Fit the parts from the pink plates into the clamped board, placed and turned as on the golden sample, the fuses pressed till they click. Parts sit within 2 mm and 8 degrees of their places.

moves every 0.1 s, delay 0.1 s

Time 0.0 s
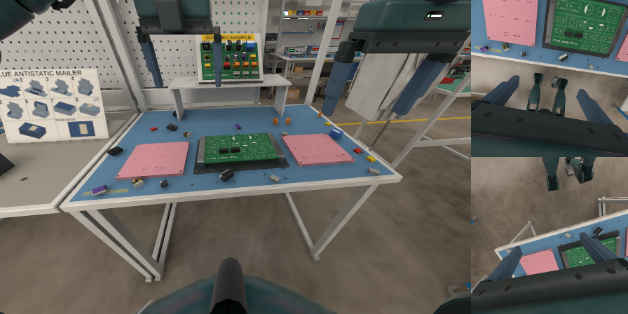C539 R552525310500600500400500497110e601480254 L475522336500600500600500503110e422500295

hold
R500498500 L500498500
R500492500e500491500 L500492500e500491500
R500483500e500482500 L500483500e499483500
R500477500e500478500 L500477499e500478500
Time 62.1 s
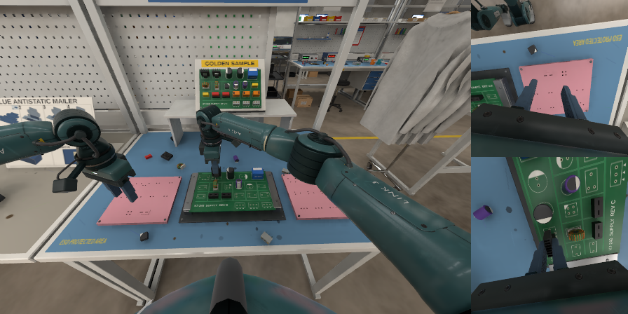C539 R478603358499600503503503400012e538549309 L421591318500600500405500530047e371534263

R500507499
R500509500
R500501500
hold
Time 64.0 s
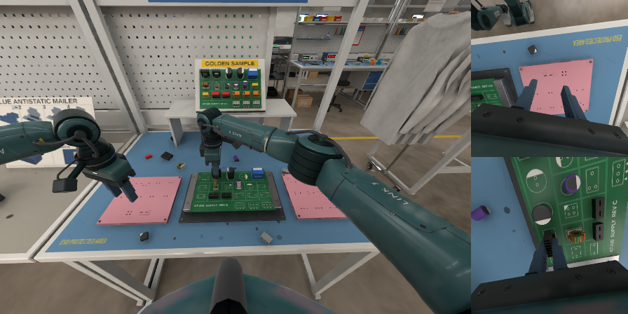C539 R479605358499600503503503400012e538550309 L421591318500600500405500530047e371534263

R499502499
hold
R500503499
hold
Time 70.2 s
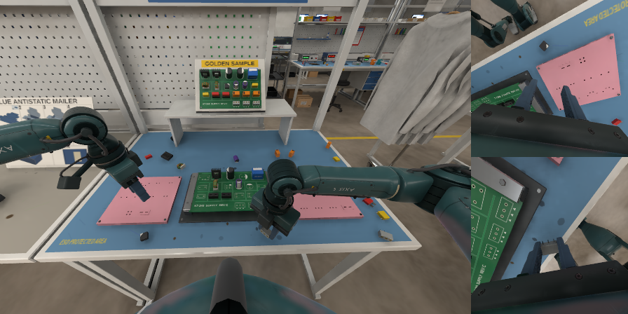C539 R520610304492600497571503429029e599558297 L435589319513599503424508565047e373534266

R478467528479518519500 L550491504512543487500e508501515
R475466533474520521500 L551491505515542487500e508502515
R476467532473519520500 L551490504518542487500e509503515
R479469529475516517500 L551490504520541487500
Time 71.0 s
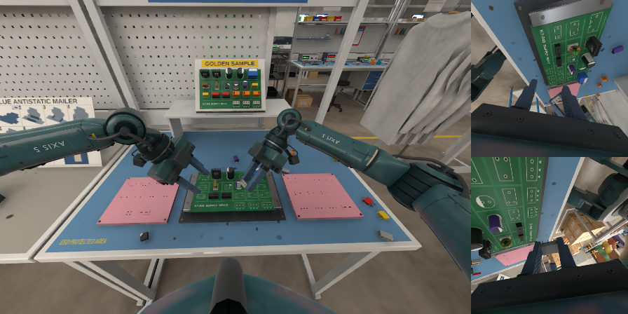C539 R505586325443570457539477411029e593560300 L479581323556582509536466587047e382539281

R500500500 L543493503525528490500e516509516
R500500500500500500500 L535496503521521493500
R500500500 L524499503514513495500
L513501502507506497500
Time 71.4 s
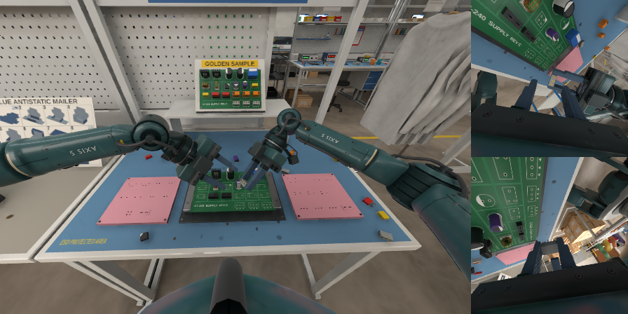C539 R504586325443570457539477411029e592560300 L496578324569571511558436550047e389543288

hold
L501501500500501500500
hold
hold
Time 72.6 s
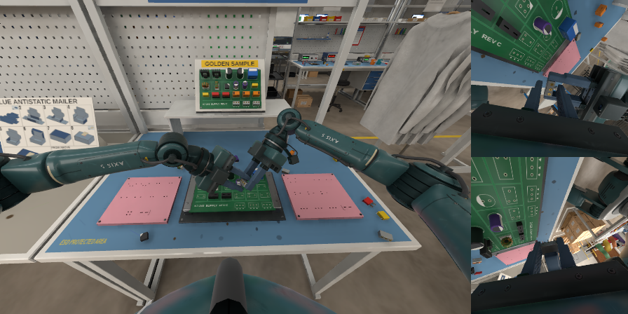C539 R504586325443570457539477411029e592560300 L506586326574566514554429545028e395549292

L500500501500500500472
L500500500
hold
hold
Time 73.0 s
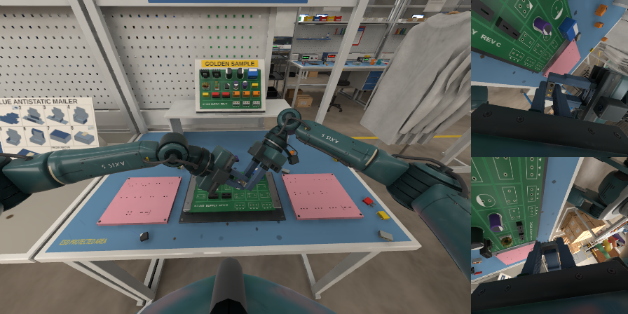C539 R504586325443570457539477411029e592560300 L506586326574566514554429545014e395549292

hold
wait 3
R500500500500500500514
R500500500500500500512
hold
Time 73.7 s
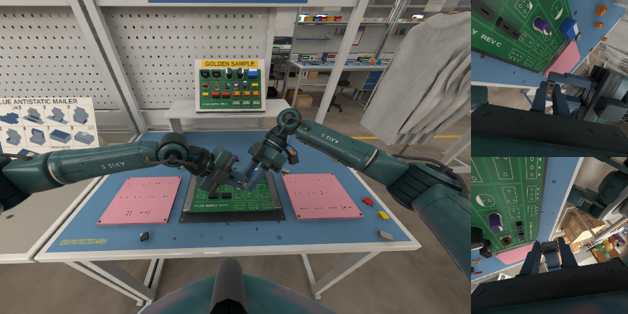C539 R504586325443570457539477411037e592560300 L506586326574566514554429545013e395549292

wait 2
R501500500
R503497502
R506492505
R512488508501499500500 L500500500499500501500
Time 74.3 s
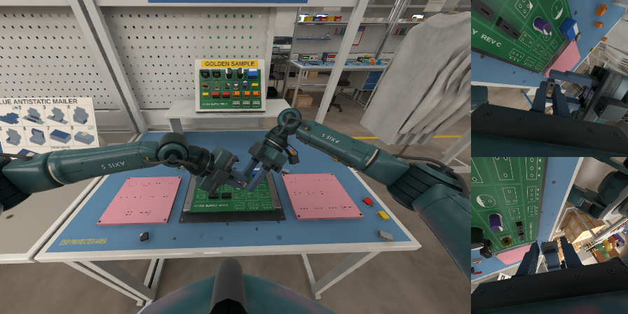C539 R505586326443570457539477411041e593560300 L506586326574566514554429545013e395549292

R520487509503498500500 L500501500498498502500
R530491509507494501521 L500505500494494505500
R541498508512488501500 L499509500488490510500
R550507506517483501500 L498512500483484515500
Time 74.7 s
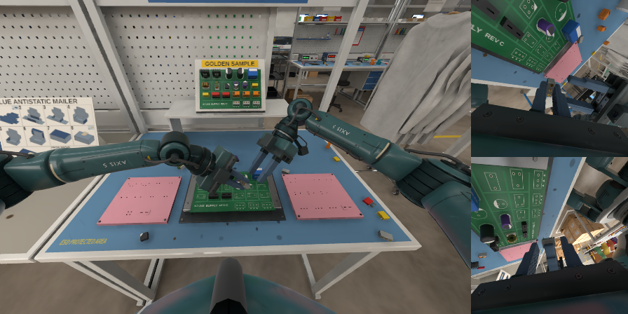C539 R514581329444572458543482411046e596557299 L506587326571569513555434551013e397548294

R558514504521479501500 L497516500479477519500
R563517503522476500500 L497517500479473522500e535477519
R564517503521474499500 L496517499481471523500
R564517503520473499500 L495516500484469524500
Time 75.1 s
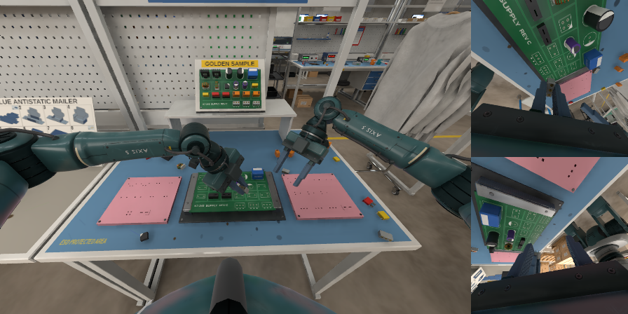C539 R538586332455583467568507427062e608555291 L505593326546588508547468582013e408541301

R564517503520472498500 L495516500487469524500
R564517503519472497500 L497516499491473521500
R563516504517471496500 L497515499495479516500
R563516504516471495500 L498514500498486511500
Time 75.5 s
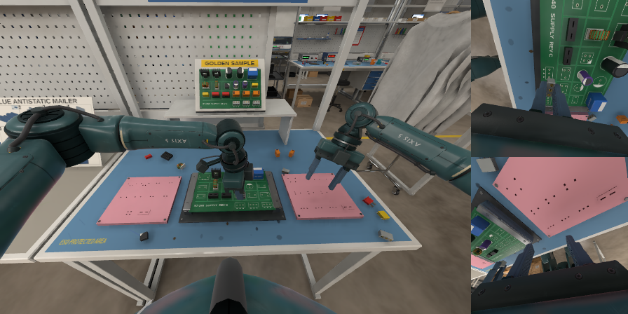C539 R567593334470593479591522465062e618553279 L503600326510599502511497599013e425535307

R563516504515470494500 L499513500499493505500
R563516503514470493500 L500511500
R563516503512470492500 L500507500500499500500
R555516503510473492500 L500504500
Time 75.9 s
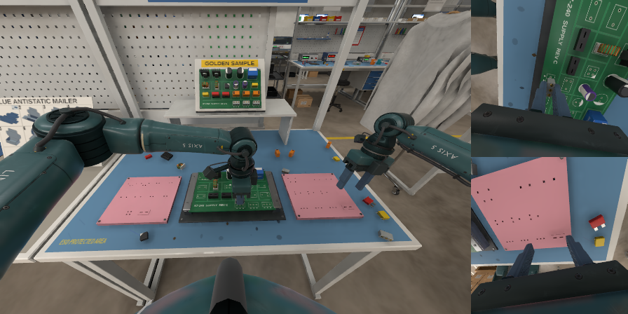C539 R595601336486599492598515513062e625551268 L502606326500600500497500600013e431536308

R545516502508478493500
R530513501505485495500
R515510501502492497500
R506506501501497498500
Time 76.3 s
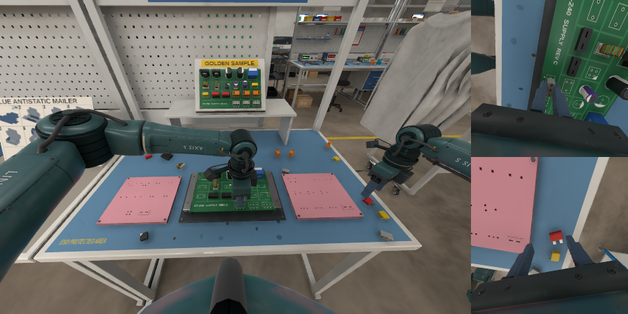C539 R615607337498600501589501545062e628550261 L502607326500600500497500600013e431536308

hold
R500500500
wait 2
L500501500
L500503499500500501500
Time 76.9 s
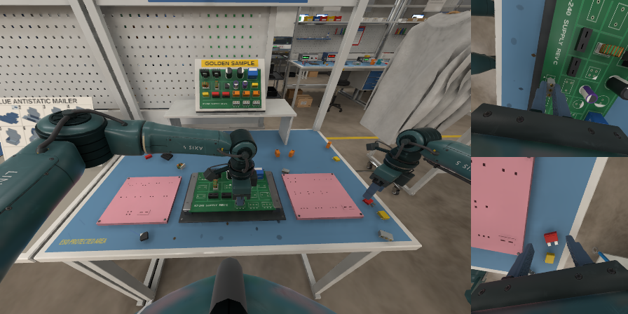C539 R617609337500600502588499548062e628551261 L502607326500600500497500600013e431536308

L500504499
L500504500500500501500
L500504500
L500505500
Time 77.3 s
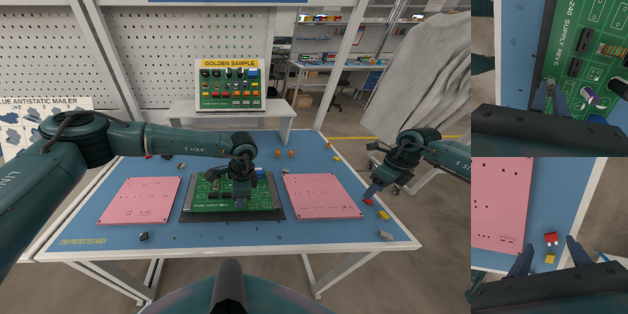C539 R617609337500600502588499548062e628551261 L502608325499600500497500600013e432537308

L500507500
L500500500
hold
hold
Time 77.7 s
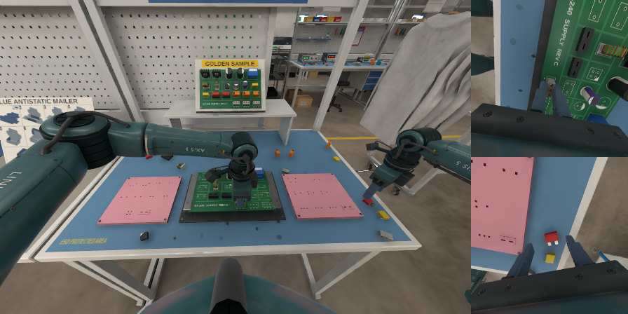C539 R617609337500600502588499548062e628551261 L502608325499600500497500600013e432537308

hold
hold
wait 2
L501501501
L502502501
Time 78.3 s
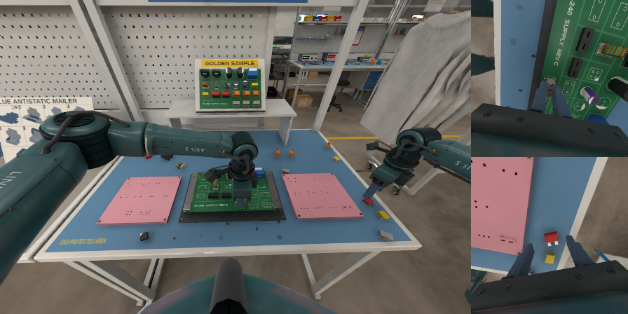C539 R617609337500600502588499548062e628551261 L503608326499600500497500600013e433537308

L502503501
hold
L500501501
L500501501
L499502500
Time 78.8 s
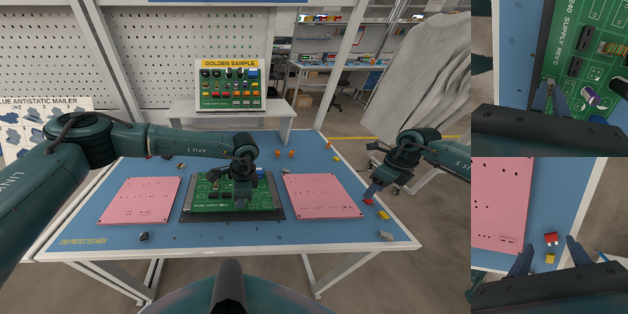C539 R617609337500600502588499548062e628551261 L503609326498600500497500600013e433538308

L499503500
L499503499
L500502499
L501502499
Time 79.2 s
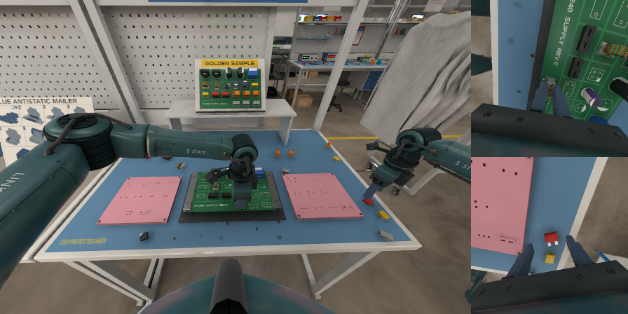C539 R617609337500600502588499548062e628551261 L503610326499600500497500600013e433538308

L502503499
L502503500
L501502501500500500500
hold
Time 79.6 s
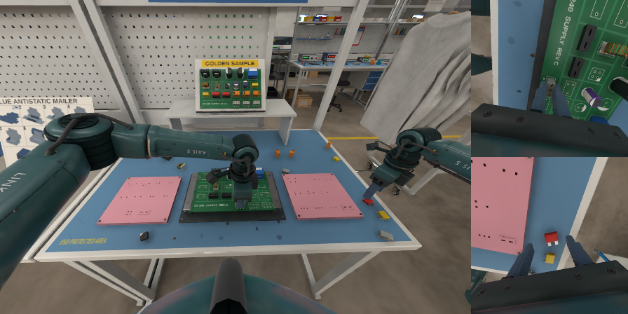C539 R617609337500600502588499548062e629551261 L503610326498600500497500600013e433538308

L500502500
hold
hold
R502502499500500500480
R503505499
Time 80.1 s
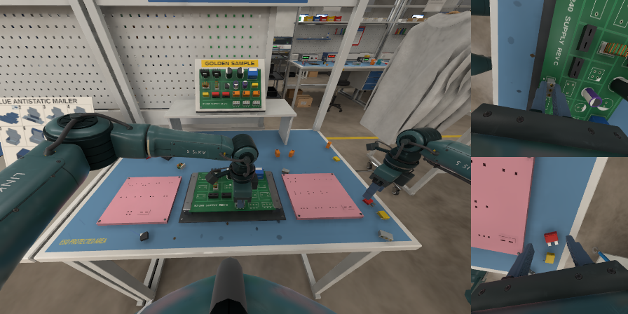C539 R617609337500600502588499548062e628551261 L503610326499600501497499600013e433538308

R503512499500500501500
R503518499
R502520499
R501517500
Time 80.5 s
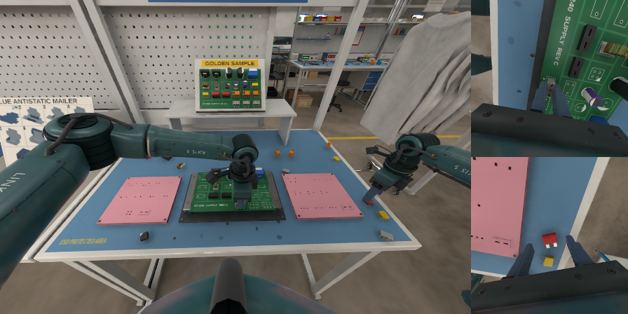C539 R618614336499600502588500548062e629551260 L503610326499600501497499600013e433538308

R500512500
R500507500
hold
R500501500
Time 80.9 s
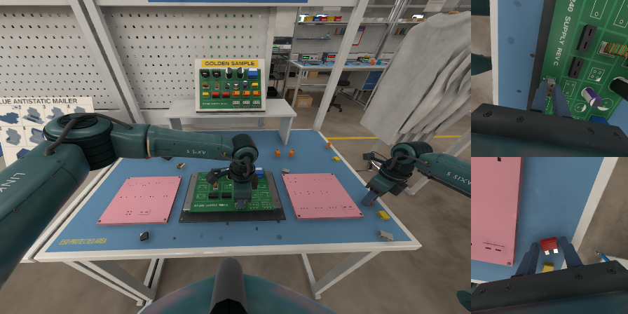C539 R618619336499600502588500548042e628553261 L503610326499600501497499600013e433538308

R500500500500500500460
R500500500500500500460
R500500500500500500464
hold
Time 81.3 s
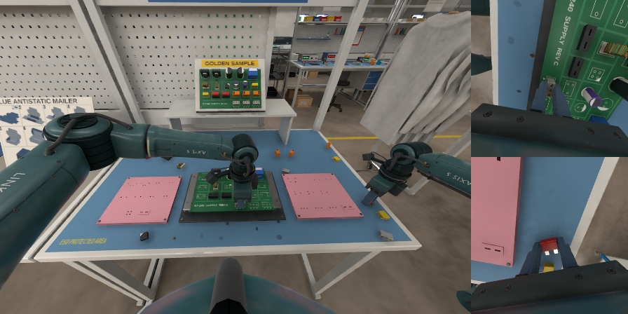C539 R618619336499600502588500548029e628553261 L503610326499600501497499600013e433538308

hold
hold
L500500500
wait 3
R500496500 L500500500500500500514
R500491500 L500500500500500500507
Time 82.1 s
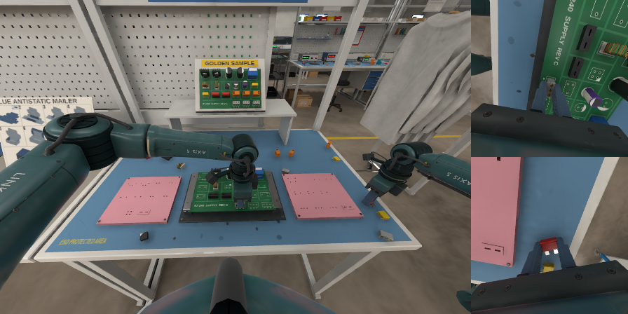C539 R618619336499600502588500548029e628553260 L503610326499600500497500600019e433538308

R496483500499499501500 L500501500
R490477499498497502500 L500500500
R476477498497492504500 L500494500
R461479497496486506500 L500486500500501499526
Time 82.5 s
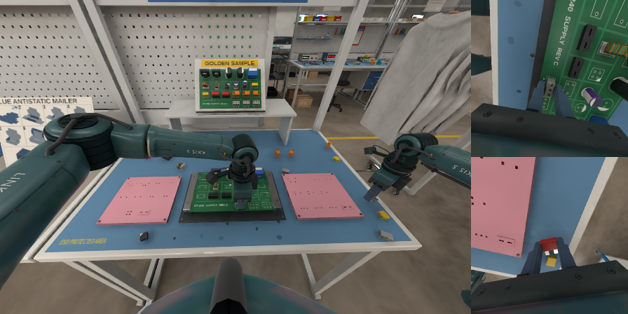C539 R615611336497600501586503551029e628551261 L503610326499600500497500600020e433538308

R447483495495481508500 L499478500501506495500
R438485495494478511500 L497473500502513491500
R434486494494478513500 L496472499504521485500
R435487495495478513500 L495472499507528481500
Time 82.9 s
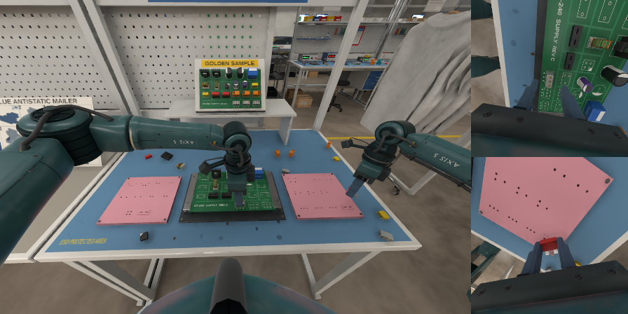C539 R591604334485598490566517573029e626553266 L502600326509600502511497599046e427535307

R434487495496478514500 L493472499511532478500
R434486495497478515500 L493472498514533477500
R434486494498478515500 L493472498517533477500
R435486494499479516500e477508526 L494472499519530478500
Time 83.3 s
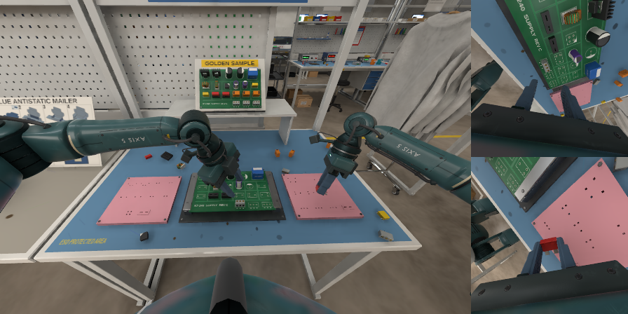C539 R562597331470593478533532589029e618557278 L499587325543590508550469581046e407537300

R434486495500480517500e475507526 L496477499519525481500
R435486495500481518500 L499484499516518486500
R435486495501481518500 L501492500510511491500
R436486495502482518500 L502498501505506496500
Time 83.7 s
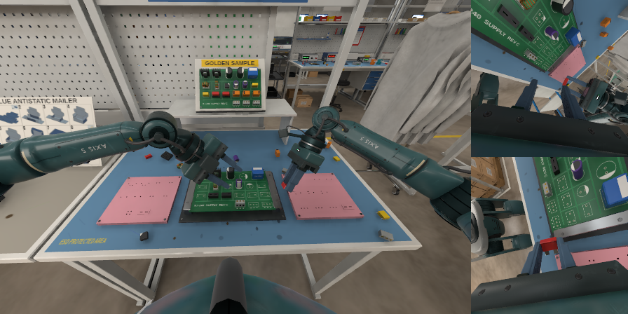C539 R532591328457583466495536593029e607560289 L498578325567573511560438550046e393544291

R440487495503484518500
R447488496503486516500
R463491497502490512500
R477495498501494507500
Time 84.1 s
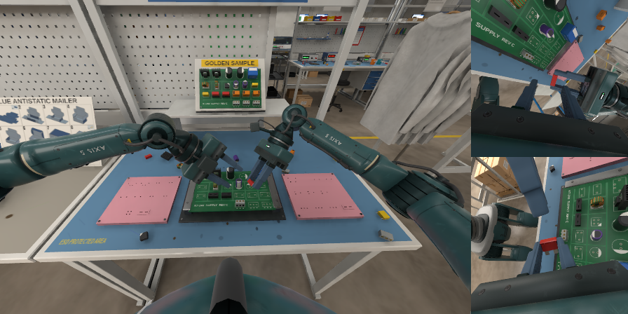C539 R507585325446573457464526589029e590565300 L498578325569572510561435546046e392545290

R490498499501498504500
hold
R500500500500500500500
hold
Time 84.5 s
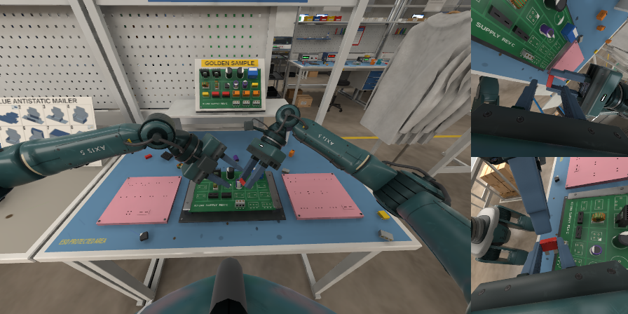C539 R504584325445571456461524589029e588566300 L498578325569572510561435546046e392545290

L501501500500500499480
L504503500
L508507500
L513512501
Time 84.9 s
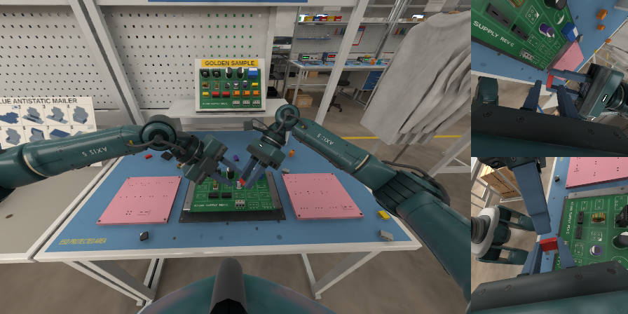C539 R504584325445571456461524589029e588566300 L499579325570571510560435546026e392546290

L516516502
L513513502
L508508501e507498505
L504504501e504496503
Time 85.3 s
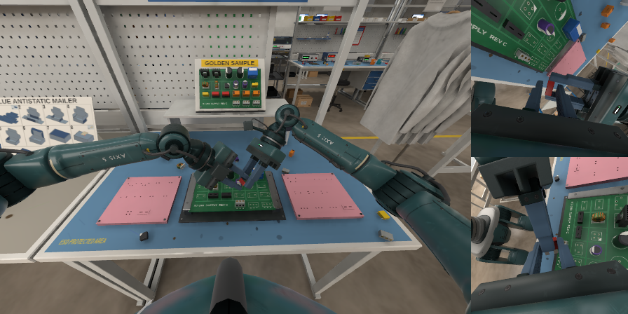C539 R504584325445571456461524589029e588566300 L505585325570571510560435546026e397548294

Le502501501
hold
L499500500500500500474
hold
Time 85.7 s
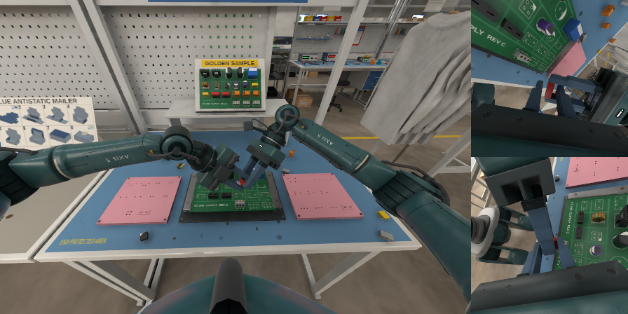C539 R504584325445571456461524589029e588566300 L506586326570571510560435546026e397548294

hold
hold
hold
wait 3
R500500500500500500514
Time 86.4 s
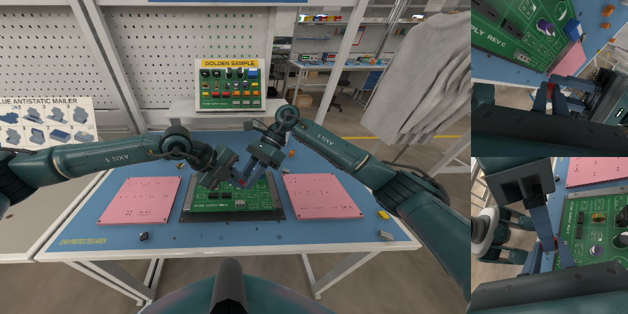C539 R504584325445571456461525589029e588566300 L506585326570571510560435546011e397548294

R500500500500500500512
hold
hold
hold
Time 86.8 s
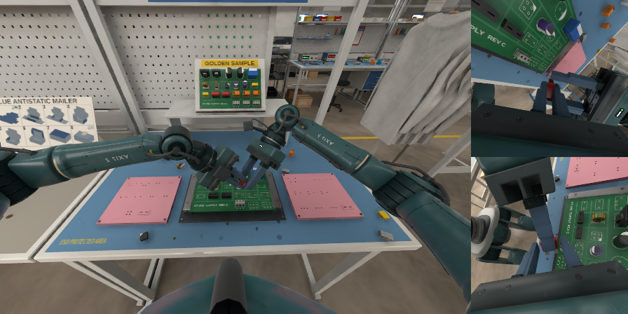C539 R504584325445571456461525589041e588566300 L506585326570571510560435546011e397548294

R501499501
R503496503
R507491505
R513488507 L499501500499498502500
R521487509501500499500 L495502502495495504500
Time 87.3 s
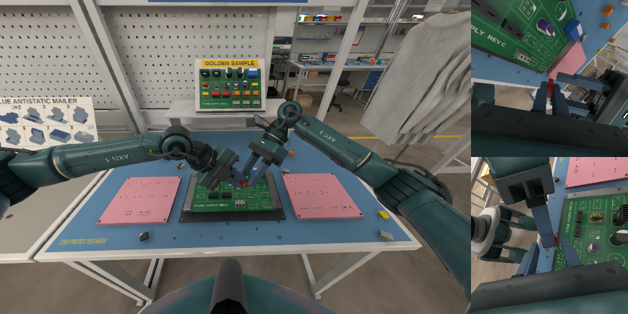C539 R507581327445571456461524589041e589564300 L505586326569572510560436547011e398548294

R532492507502501496517 L489505504490489508500
R544500503504502493500 L481510506484482514500
R555509498505502491500 L475512508480475520500
R562515496506503489500 L471513509479470523500
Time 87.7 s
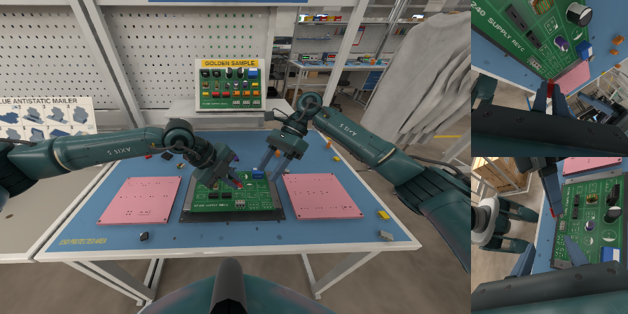C539 R522580329450577461465523591058e596561298 L499589328555583509557455569011e399544296

R565518495506503488500 L469513510481466524500
R564517494506503488500 L468513510485464525500
R565517494507503488500 L471513509489467523500e522482510
R566518494507504488500 L476513507493472520500
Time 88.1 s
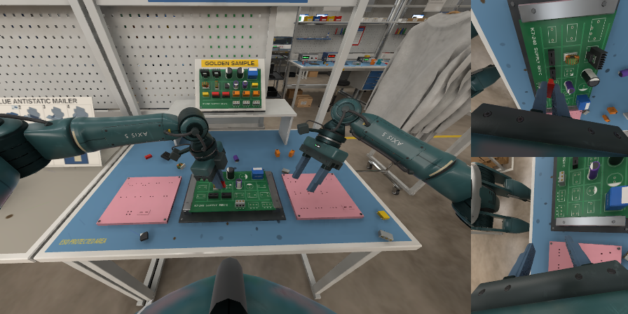C539 R550588327462588471473519594058e612559285 L486594332518598503521493597011e406536300

R565517494507504489500 L483513505497480514500
R564516494507503489500 L492513503499490507500
R565516495508503488500 L497512501499496503500
R565517495508504489500 L499508500
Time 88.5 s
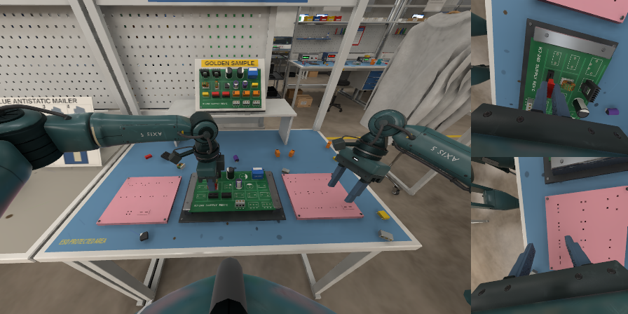C539 R583596325479597486483511598058e627553264 L480601334500600500496500600011e413534303

R564517494507504489500 L500504500
R564517494508504489500 L500502500
R558517495508504490500
R548516496506503492500
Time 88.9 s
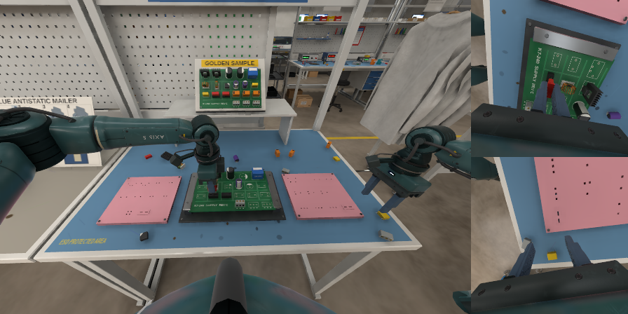C539 R608603323492600497489502599058e631548253 L480602334500600500496500600011e413534303

R532514497504502495500
R517511499502501497500
R507507500
hold
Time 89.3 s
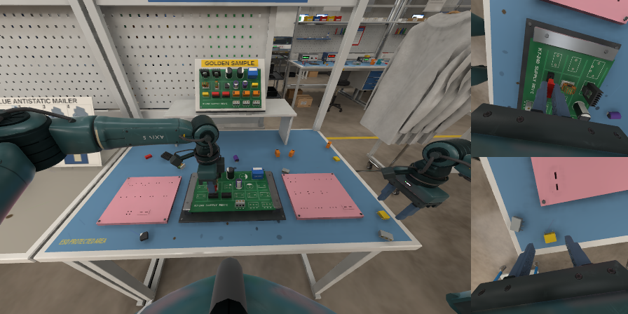C539 R620609322499600502491498600058e633545246 L480602334500600500497500600011e413534303

hold
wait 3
L500502500
L500505499
L500505499
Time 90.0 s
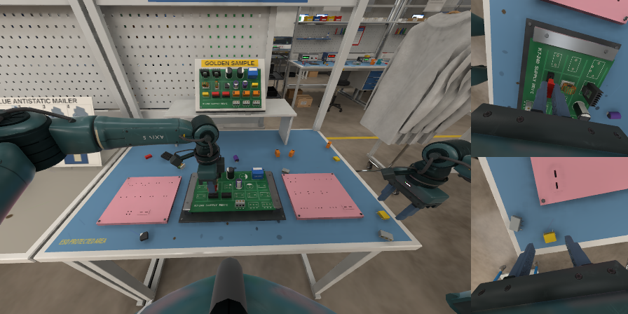C539 R620609322499600502492498600058e633545247 L480602334500600500497500600011e413535303

L501504500
L501504500
L500505500
L500505500
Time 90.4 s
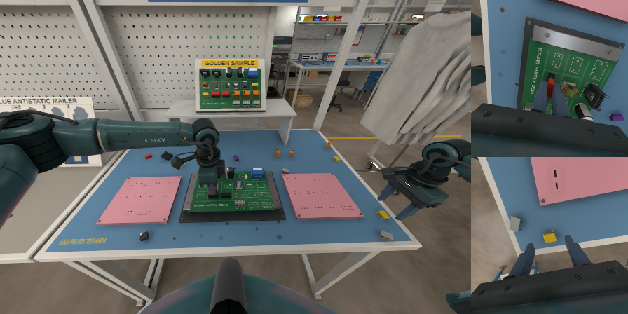C539 R620609322499600502492498600058e633545246 L480604334500600500496500600011e413536303

L499506500
L499507500
R500500500 L499507500
L499509500500500500500
